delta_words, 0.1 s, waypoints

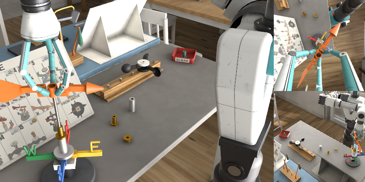R -206 406 615, 0 100 0, 9 0 -100, 18, tips 0 -19 199, 12 7 198, -12 6 198. Base. Camera 1462, 0 55 83, 100 0 0

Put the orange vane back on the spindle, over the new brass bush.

R down 80 tipaway 0 close 15t501515495i492487495m502492498 B501499500
